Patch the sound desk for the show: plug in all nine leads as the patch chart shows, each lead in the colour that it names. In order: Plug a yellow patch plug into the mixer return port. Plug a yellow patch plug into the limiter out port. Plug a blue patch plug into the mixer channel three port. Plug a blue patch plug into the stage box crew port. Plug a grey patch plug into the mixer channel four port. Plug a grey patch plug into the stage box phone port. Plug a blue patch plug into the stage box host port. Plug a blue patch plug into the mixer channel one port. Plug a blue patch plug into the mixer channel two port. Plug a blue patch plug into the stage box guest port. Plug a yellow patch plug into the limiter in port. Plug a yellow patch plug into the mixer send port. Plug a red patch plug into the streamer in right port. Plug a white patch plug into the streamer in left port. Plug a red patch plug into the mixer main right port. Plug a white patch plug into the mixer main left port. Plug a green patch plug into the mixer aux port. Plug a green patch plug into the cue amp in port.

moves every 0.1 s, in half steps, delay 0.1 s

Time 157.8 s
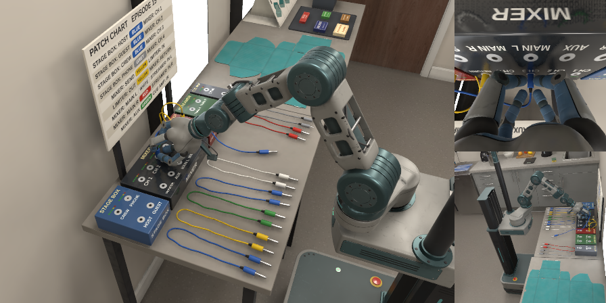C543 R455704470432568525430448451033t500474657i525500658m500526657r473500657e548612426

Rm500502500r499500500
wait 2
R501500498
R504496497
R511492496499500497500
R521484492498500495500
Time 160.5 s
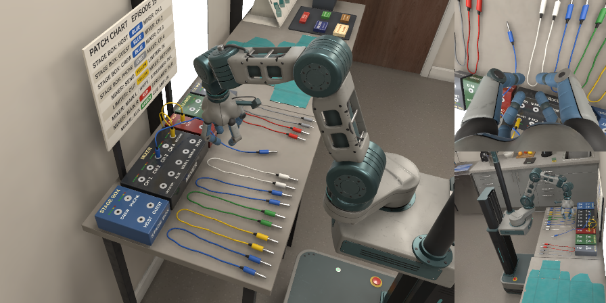C543 R504693473516598515421522443037t500472657i528500658m500528657r472500657e548606426

R544518523493492468500
R546524524493492468500
R545530526491492467500
R546534528491494467500
R547536531491494467500
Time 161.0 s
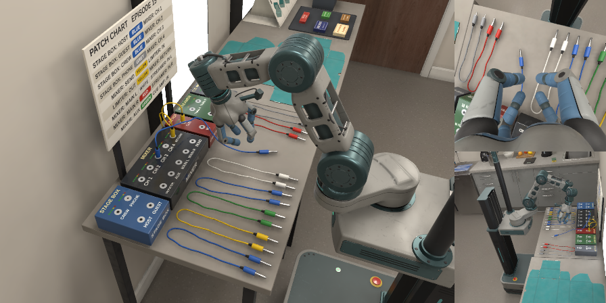C543 R517698480543590510434539435037t500472657i528500658m500528657r472500657e537610436

R548538529491494467500e450540545
R548542529490494469500
R545540528489494471500
R535530523490496478500
R524520516495498487500
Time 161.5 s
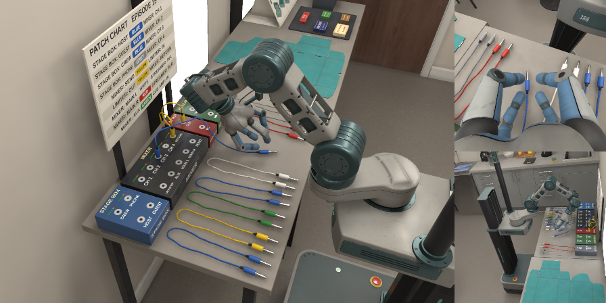C543 R530708487566575506451549428037t500472657i528500658m500528657r472500657e524621449

R513510506499498493500
hold
R500500500500500500500
hold
hold
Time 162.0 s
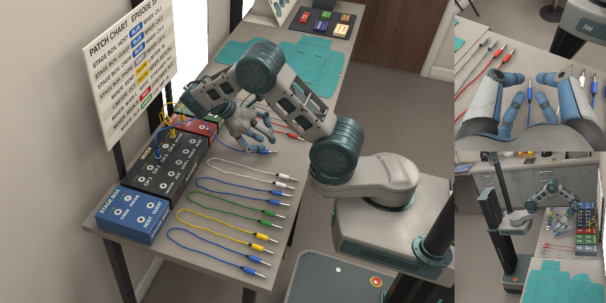C543 R533710489571570505455550426037t500472657i528500658m500528657r472500657e521624452

R499504502
R499508502
R499510502
R500510500
R502510501
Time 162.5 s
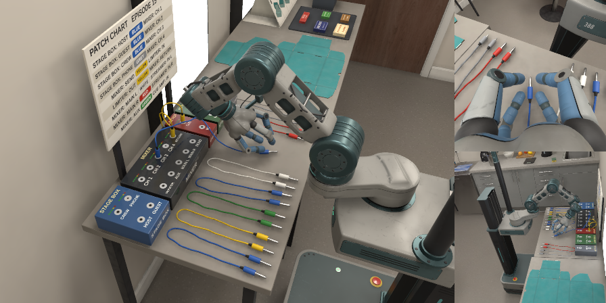C543 R533712490571570505455550426037t500472657i528500658m500528657r472500657e521625453

R502510501499502502500
R499512502
R499512502
R502510501
R502510501
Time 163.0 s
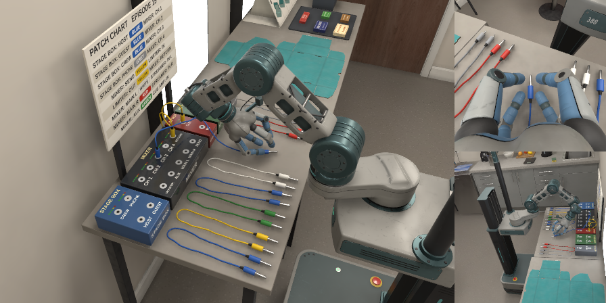C543 R533715490571571504454550426037t500472657i528500658m500528657r472500657e521626453

R502510501
R500508500
R500508500
R500508500
R500508500
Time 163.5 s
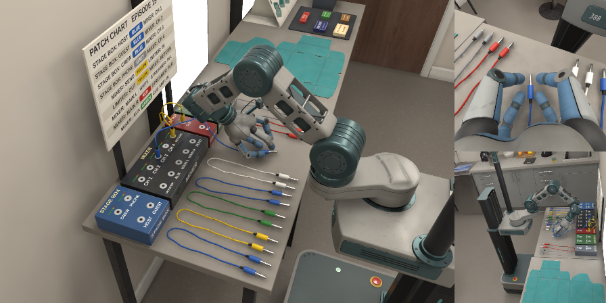C543 R534718490571571504454550426037t500472657i528500658m500528657r472500657e520627454

R500508500
R500506500
R500506500
R500506500
R500500500m500500501
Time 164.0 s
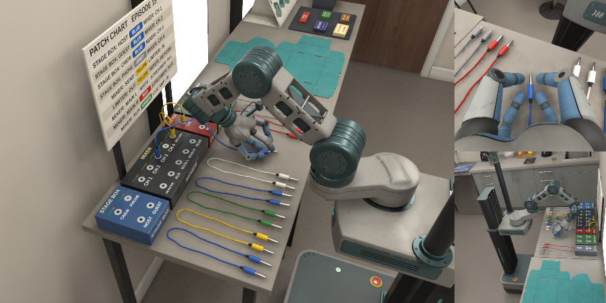C543 R534719490571571504454550426036t500472657i528500658m500527657r473500657e520628454

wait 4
Rm500501500r499500501
hold
Rm500502501
R500504500t500505500i495500500m500496500r504500500
R500506500m500495500r505500500
R500506500t500505500i495500500m500495500
Rt500505500i495500500m500496500r504500500
Rt500505500i495500500m500496501r504500501
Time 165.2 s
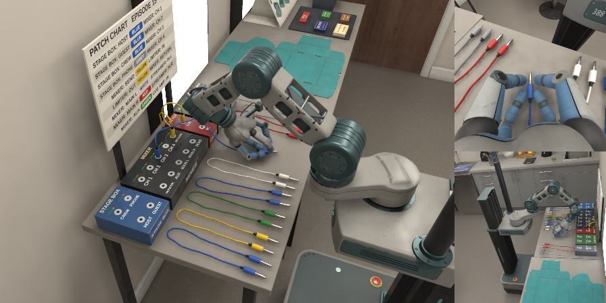C543 R533720490571571504454550426025t500478657i523500658m500522657r478500657e520628454

Rt500505500i495500500m500501500r499500500
Rt500505500i494500500r498500500
Rt500505500i494500500
Rt500505500i494500500
Rt500505500i494500500
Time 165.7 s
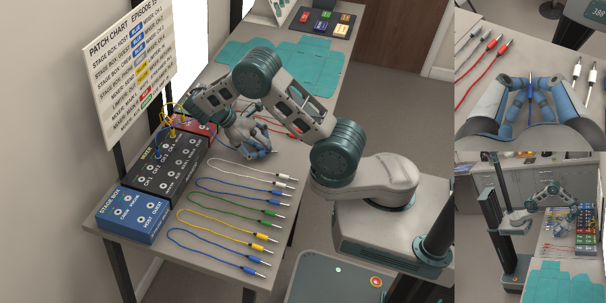C543 R533720490571571504454550426017t500486658i515500658m500522657r479500657e520628454

Rt500505500i494500500
Rt500506500i494500500
Rt500502499i497500498m500499500r501500500
Rt500504497i493500495m500495498r505500498
Rt500507495i488500493m500491496r510500496
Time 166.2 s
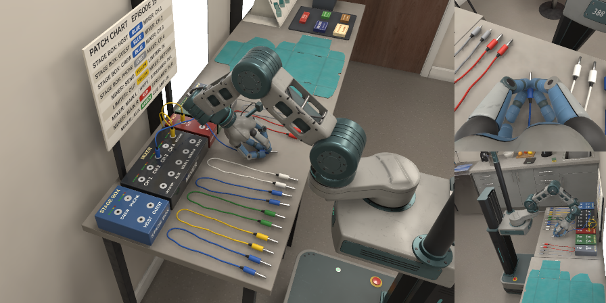C543 R533720490571571504454550426012t500490658i511500658m500521657r479500657e520628454

Ri488500493m500491496
Rt500507496i488500494m500491496r509500496
hold
hold
hold
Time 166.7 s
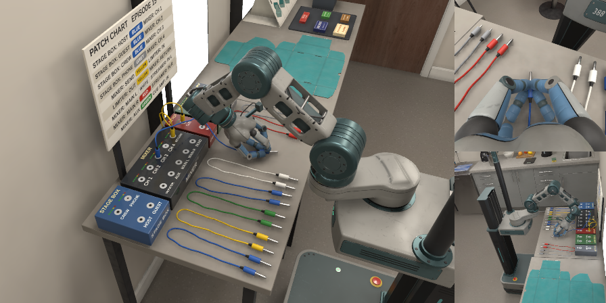C543 R533720490571571504454550426009t500491657i510500658m500519656r481500656e520628454

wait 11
R500496500
R500488500
R500480500
R497474501501500503500
R497470501504502506500
R496466498504502511500
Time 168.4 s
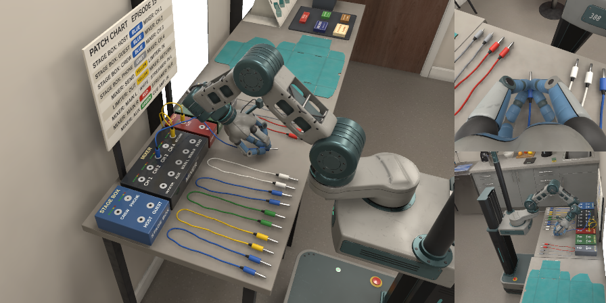C543 R533716490570571504454550426009t500491657i510500658m500519656r481500656e521626453

R491460487507502519500
R484454477510502525500
R479450466510504527500
R473448459510504527500
R467448453509504528500
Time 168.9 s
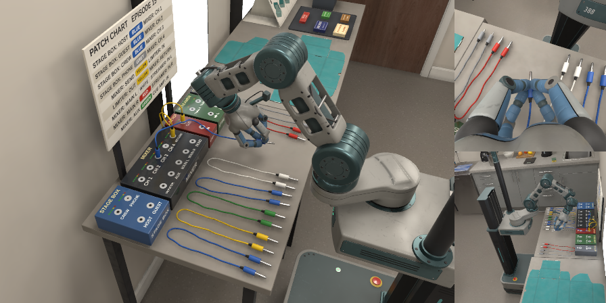C543 R529704484554584509442544432009t500491657i510500658m500519656r481500656e536611440

R464446445509504528500
R462448445507504528500
R460454444507504528500
R458460443506506529500e552484441
R458464443504506529500
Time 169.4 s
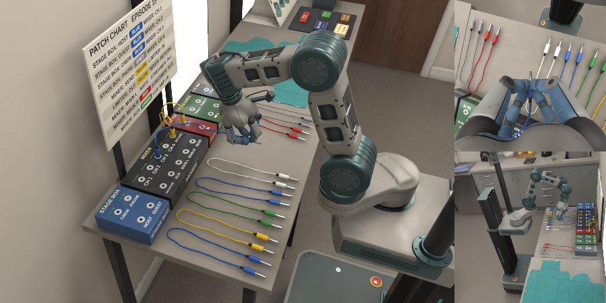C543 R519692471533593514431534437009t500491657i510500658m500519656r481500656e549604427

R459472446502504528500
R459478452502504528500
R455482450500506529500
R452484447498506528500
R449484445498504528500
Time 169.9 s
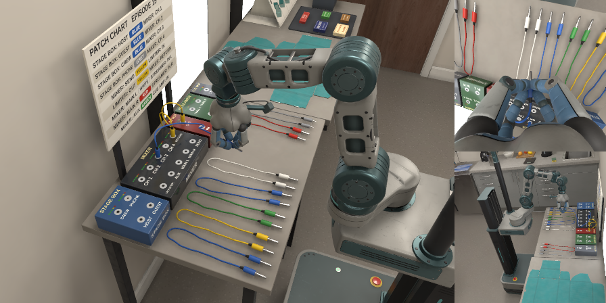C543 R506685457508598516421516441009t500491657i510500658m500519656r481500656e561601415

R445484443498504528500
R442486444498504528500
R440490445497504530500
R437490446495504529500
R439490447495504529500
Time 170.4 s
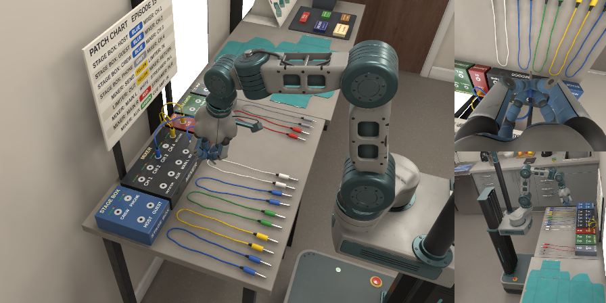C543 R491681441484598515417495445009t500491657i510500658m500519656r481500656e567600409

R438494449495504529500
R436496452496504527500
R434500458499504526500
R430504461502504525500
R426508461504504524500
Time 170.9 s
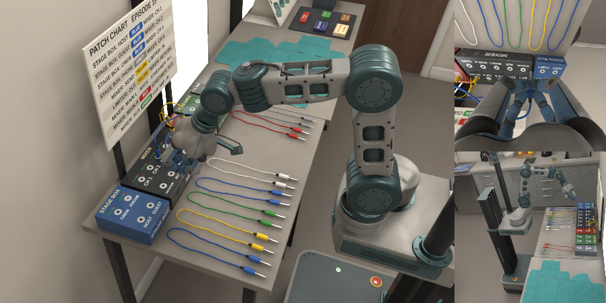C543 R473679428461591513418473449009t500491657i510500658m500519656r482500656e567600406

R420516463507506523500
R419522466508506521500
R423524471508506521500e452530475
R432528479509506524500
R444530487510504522500
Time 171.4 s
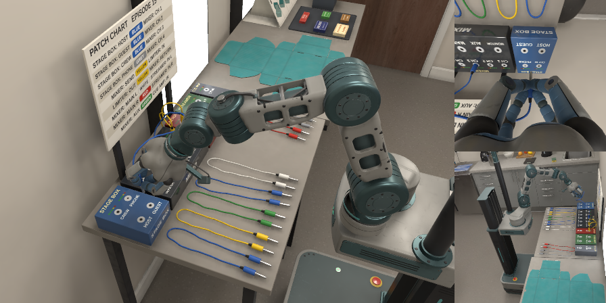C543 R452683418445581519423459452009t500491657i510500658m500519656r482500656e555606401

R453532496508502517500
R464534501505502509500
R471538504506500507500
R475540506506500505500
R483534503
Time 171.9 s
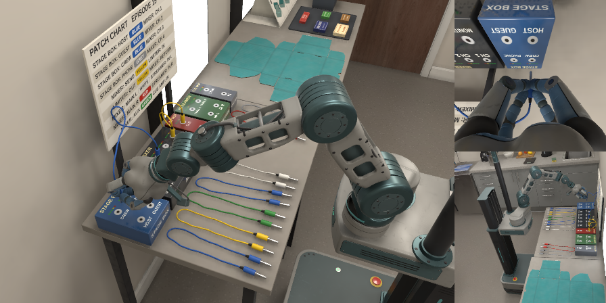C543 R439693416435572525427452451009t500491657i510500658m500519656r482500656e544614398

R490524502503500504500
hold
hold
hold
hold
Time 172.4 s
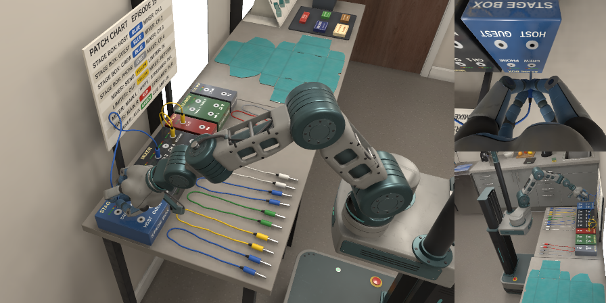C543 R437697417434570526428451450009t500491657i510500658m500519656r482500656e542615398

hold
R500500500
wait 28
R500504500
R498508499501500498500
R498512499
R498514499501500498500
R498512499
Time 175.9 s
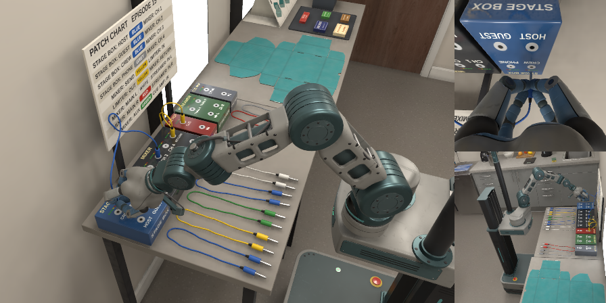C543 R437699417435571527428452450009t500491657i510500658m500519656r482500656e541616398

R498506499
hold
R501500498
hold
hold
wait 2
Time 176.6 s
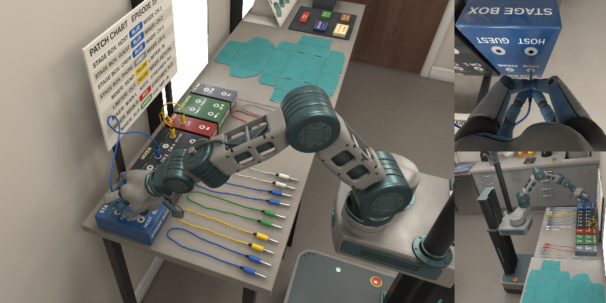C543 R437700416435571527428453450009t500491657i510500658m500519656r482500656e540617398

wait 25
R499502502
R499504502
R500504500
R500506500
R500508500
R500510500
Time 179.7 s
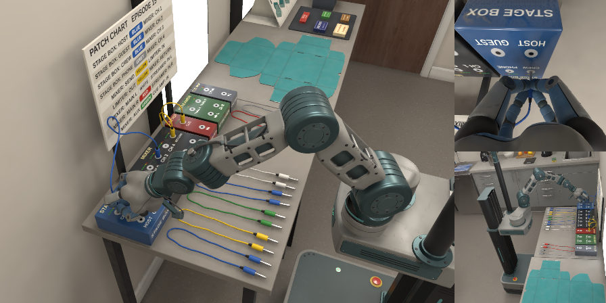C543 R437702416435571527428453450009t500491657i510500658m500519656r482500656e540617398

R500510500
R500508500
R500508500
R502510501
hold
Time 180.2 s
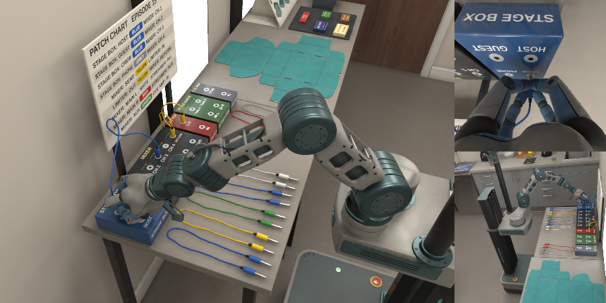C543 R437704416435571527428452450009t500491657i510500658m500519656r482500656e539618398

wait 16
R500500500500500500500
hold
hold
hold
hold
Rt500503497i493500495m500494497r506500497
Rt500495499i502500498m500498499r501500499
Rt500489501i510500500m500502501r497500501
Rt500489501i511500500m500502501
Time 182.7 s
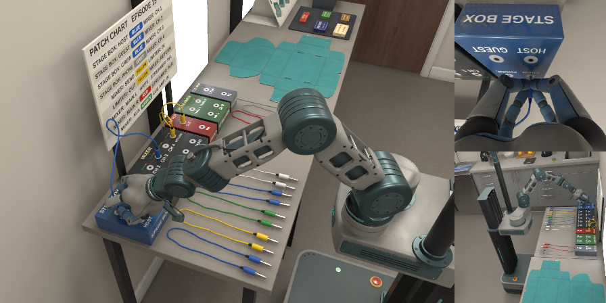C543 R437704416435571527428452450013t500488656i512500657m500520656r481500656e539618397

Rm500502501r497500501
Rm500502501r498500501
R497492501
R496480503501500498500m500501501r499500501
R494478504
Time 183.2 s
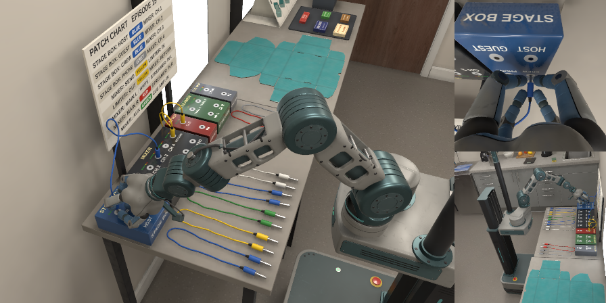C543 R436703416435571527428453450025t500478657i522500657m500522658r478500658e539618397

R494482504
R496492503m500499500r501500500
hold
R499500502
Rt500505500i496500500m500494499r506500499
hold
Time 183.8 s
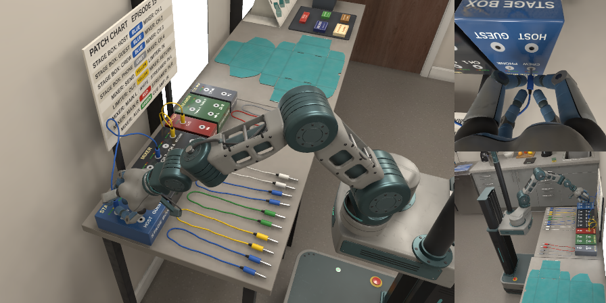C543 R435700417435571527427453450025t500478657i522500657m500522658r478500658e539617398

Rm500494500r506500500
Rt500505500i496500500m500495500r505500500
Rt500505500i496500500m500501500r499500500
Rt500505500i496500500m500501499
Rt500505500i496500500r499500499
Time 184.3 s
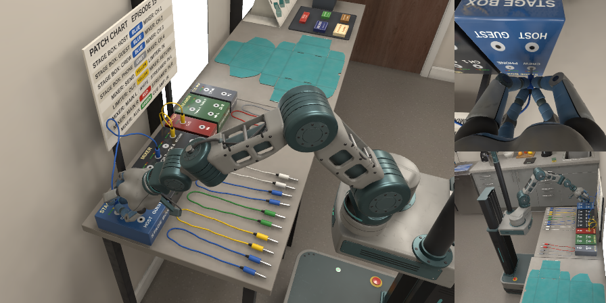C543 R435700417435571527427453450012t500487657i516500657m500517658r483500658e539617398

Rt500505500i496500501
Rt500501500i496500500
Rt500499500i495500500
Ri494500499
Rt500501499i498500499
Rt500505498i494500496m500495498r505500498
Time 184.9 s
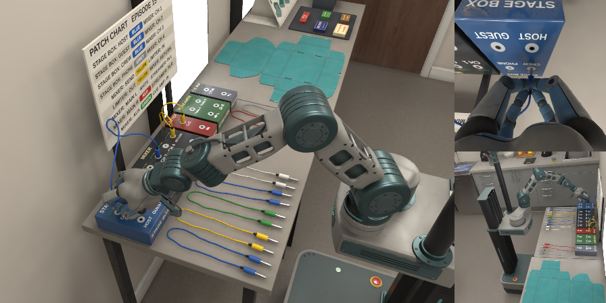C543 R435700417435571527427453450011t500489658i511500659m500518657r482500657e539617398

Rt500506497i492500495m500493497r507500497
Rt500506497m500493497r507500497
R500502500i492500496
R500506500
R500512500
R500518500
R500518500
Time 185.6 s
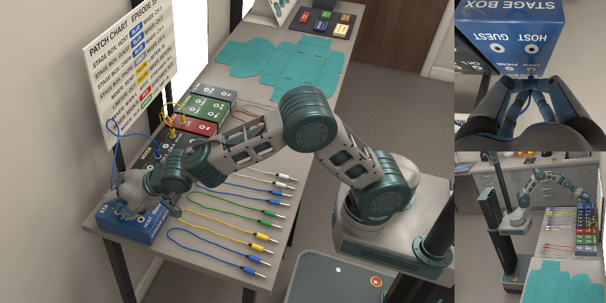C543 R435701417435571527428453450007t500491657i511500657m500516657r484500657e539617398

R500514500
R499518502
R499518502
R500520500
R500522500
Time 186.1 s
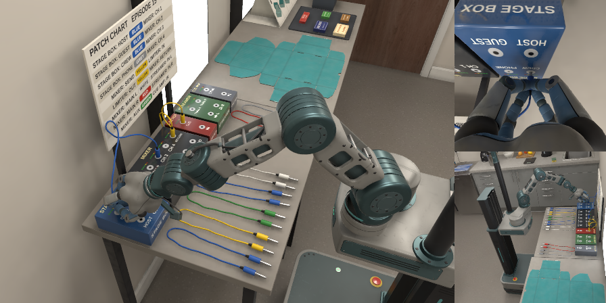C543 R435702417434570527428452450007t500491657i510500657m500516657r484500656e538618398

R499522502
R499520502
R502518501
R499520502
R499520502
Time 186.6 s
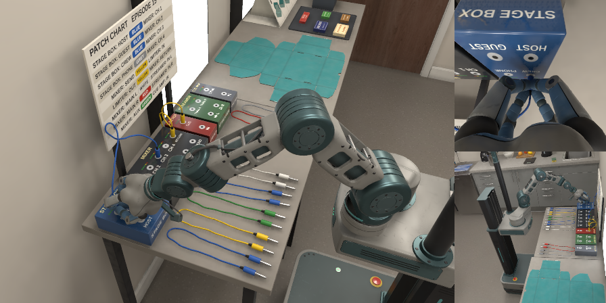C543 R435704417434570527428452450007t500491657i510500657m500516657r484500656e538619398

R500518500
R500520500
R500522500
hold
R499524502
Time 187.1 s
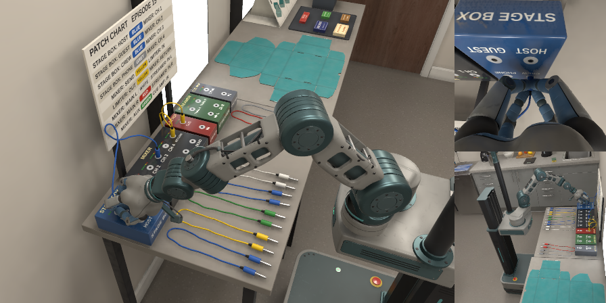C543 R435705417434570528428452450007t500491657i510500657m500517657r484500656e537619398

R502526501
hold
hold
hold
R499518502
R499512502
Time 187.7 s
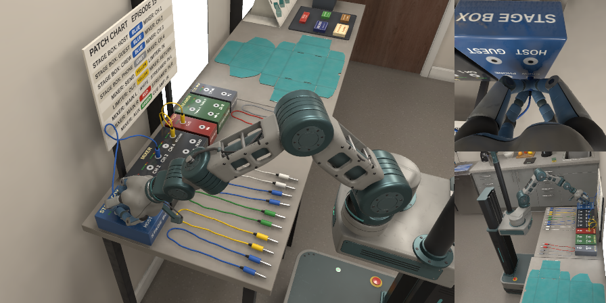C543 R436705417434569528429452450007t500491657i510500657m500517657r484500656e537619398

R499506502
R499502502499500497500
R499498502
R500494500
R500494500
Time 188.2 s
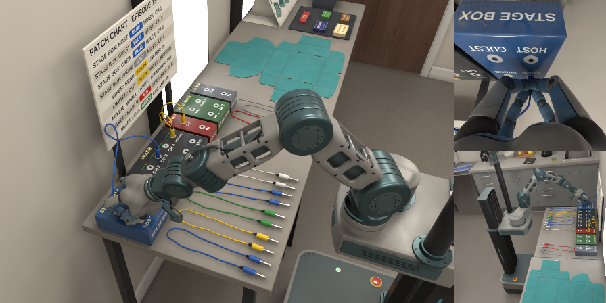C543 R436705417435571527428453450007t500491657i510500657m500516657r485500656e538619398

hold
hold
Rt500506497i491500495m500493497r506500497
Ri490500494m500492496r507500496
R499494502t500507497i489500494r508500496
Rm500492496
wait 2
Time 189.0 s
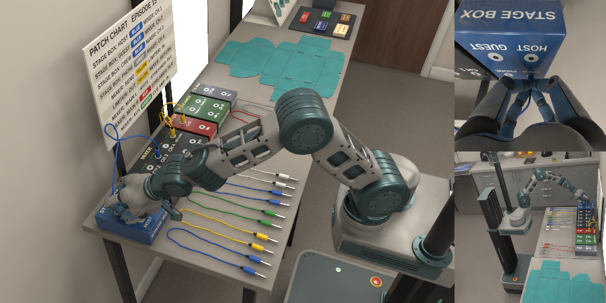C543 R436704417435571527427453450005t500491657i510500657m500515656r486500656e538618398

R500494500
R500492500t500508496i488500494m500491496r509500496
R500492500t500509495i486500492m500489494r510500494
R500492500t500510495i485500492m500488494r512500494
Rt500508496i488500494m500491496r508500496
Rt500505498i492500496m500496498r504500498
hold
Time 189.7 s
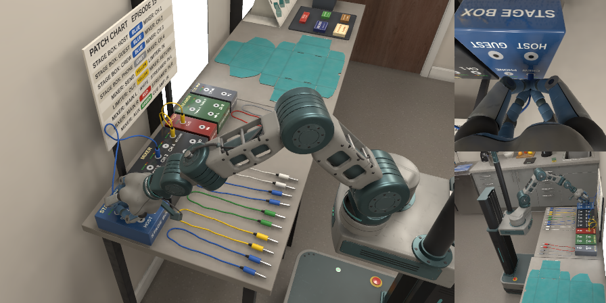C543 R436703417435571527427453450004t500491657i510500657m500514656r486500656e538618398

Rt500506497m500495497
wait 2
Rt500505497i492500496m500496498
Rt500500498i497500497m500499499r501500499
Rt500491500i507500500m500506501r494500501
Rt500485500i514500500m500511501r489500501
Rt500486501i514500501m500511502r488500502
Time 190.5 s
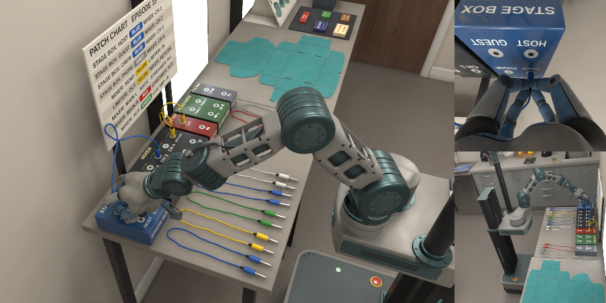C543 R435702417435571527428452450012t500486657i514500657m500516656r484500656e538618398

Rm500507501r492500501
Ri504500500r497500500
hold
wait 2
R503498499
R510492498498500499500
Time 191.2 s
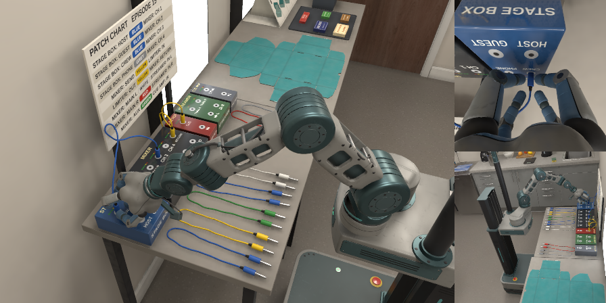C543 R436703417435571527428453450032t500474658i525500657m500525658r474500657e538618398

R519486493497500496500
R537472487495500496500
R555458482494500493500
R566454478493500492500
R566460478493500490500
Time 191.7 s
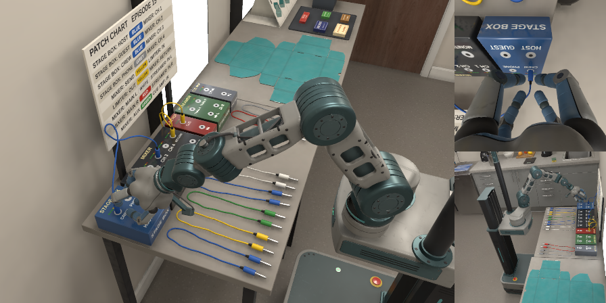C543 R445695413437574524426453451032t500474658i525500657m500526658r474500657e546612397

R560474486499504484500
R555486495503506475500
R556494508503506470500
R558494523503506470500
R563494536505508469500
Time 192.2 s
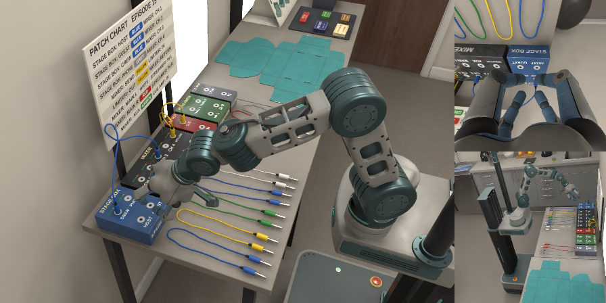C543 R462691412453584526417468454032t500474658i525500657m500526658r474500657e557606396

R565496546505508469500
R568496558504506469500
R570496568503506470500
R572498573503508470500
R573498576504508469500e496500518
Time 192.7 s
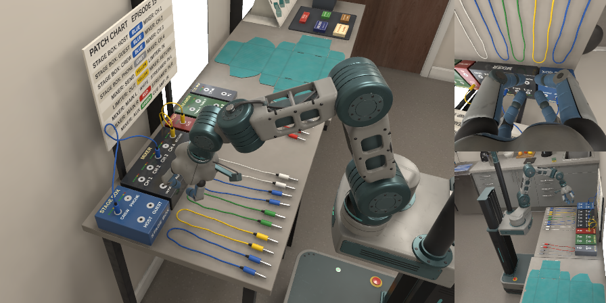C543 R480689426478592531410493458032t500474658i525500657m500526658r474500657e560603400

R570498581504506469500
R570498581503506470500
R569500583503508470500
R570500581504508469500
R567500578502506468500
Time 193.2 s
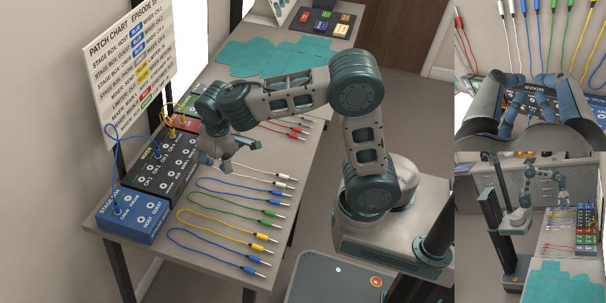C543 R500689448505594534409518464032t500474658i525500657m500526658r474500657e559603407

R566502575501506470500
R564502572499506473500
R562502566496506476500
R560504566491506481500
R560506566488504483500
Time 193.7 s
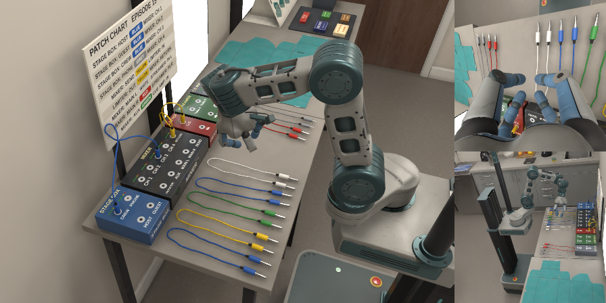C543 R518689467529591531414539467032t500474658i525500657m500526658r474500657e554603416

R560508566484504486500e488504545
R558510565484504486500
R556512564484504486500
R558514565484504486500
R558516565485504489500
